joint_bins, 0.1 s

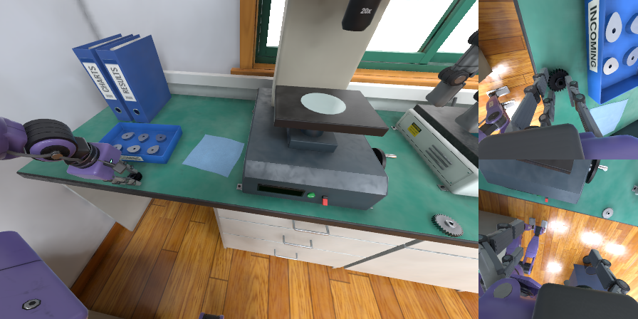R joints 143 103 -72 120 -55 112 -125, 411 -280 375, 0 0 -100, 0 -100 0, 128. L joints 66 120 -68 125 -103 35 -44, 469 445 31, 33 3 -94, 94 8 33, 30. Torso joints 359. Camera 201 13 482, 67 11 -74, 16 -99 0

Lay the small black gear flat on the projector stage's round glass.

128 128 128 128 128 128 128 255 131 134 133 132 136 132 125 39 128
